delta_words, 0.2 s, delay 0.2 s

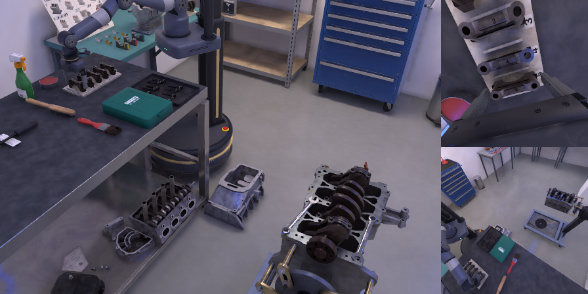R -687 1019 1885, 0 100 0, 86 0 -51, 110. Base. Camera 1864, 1 60 80, 100 -2 0

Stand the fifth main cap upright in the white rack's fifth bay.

R right 3 up 65 away 4 B500500500
